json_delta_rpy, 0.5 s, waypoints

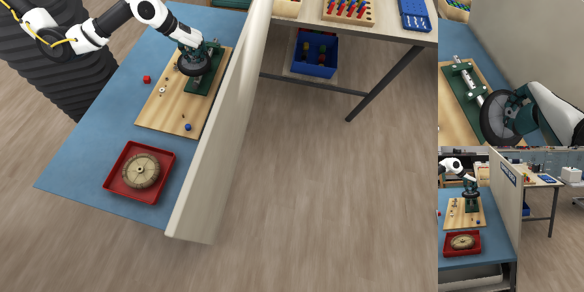R 546 -443 156, 0 0 -100, 99 -15 0, 15, tips 14 30 124, 24 60 125, 5 60 125, -10 43 56, -22 42 50. Base. Camera 465 -1047 647, 12 44 -89, 96 -29 -2

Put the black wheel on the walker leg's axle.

{"arm": {"position": {"x": 0.0, "y": 0.6, "z": -6.2}, "grip": 0.00, "thumb": {"thumb_x": 2.4, "thumb_y": 19.7, "thumb_z": -6.7}, "index": {"index_x": -2.3, "index_y": -11.6, "index_z": -4.1}, "middle": {"middle_x": 0.0, "middle_y": -9.1, "middle_z": -4.5}, "ring": {"ring_x": -0.1, "ring_y": 0.2, "ring_z": -0.3}, "little": {"little_x": 0.7, "little_y": -0.8, "little_z": 0.5}}, "base": {"forward": 0.1, "left": 0.0, "turn_left": 0.0}}
